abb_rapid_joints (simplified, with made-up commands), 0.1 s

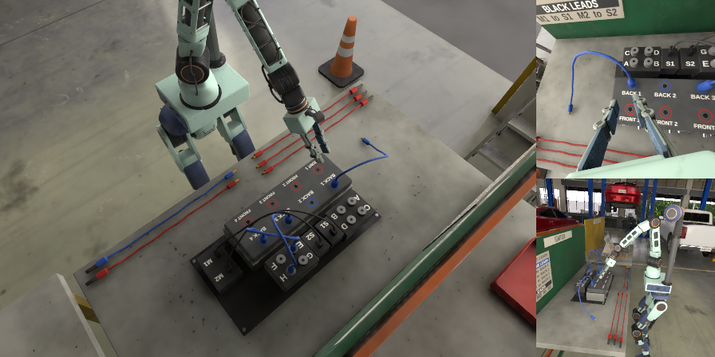R joints -55 10 -41 130 38 14 -36, 495 146 231, 49 17 -86, 32 -95 -1, 32. Torso joints 381. Base. Camera 881 -370 1161, -39 31 -87, 63 78 -1
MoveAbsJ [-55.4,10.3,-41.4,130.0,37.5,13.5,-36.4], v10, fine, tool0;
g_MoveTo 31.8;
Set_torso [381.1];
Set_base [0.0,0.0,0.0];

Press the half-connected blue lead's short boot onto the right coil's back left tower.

MoveAbsJ [-69.6,11.5,-52.7,125.9,21.5,22.0,-14.4], v600, fine, tool0;
g_MoveTo 28.1;
Set_base [-0.1,0.1,0.0];
